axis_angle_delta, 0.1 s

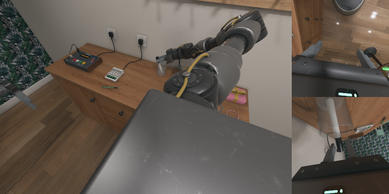R 334 -773 124, 85 0 -52, 0 100 1, 34. L 456 -34 341, 0 0 -100, 0 100 0, 110. Camera 84 -68 611, 28 -56 -78, -89 -45 0

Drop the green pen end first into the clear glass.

right position: -1.5 0.0 1.8; rotation: -0.60 0.19 -0.78 0.1
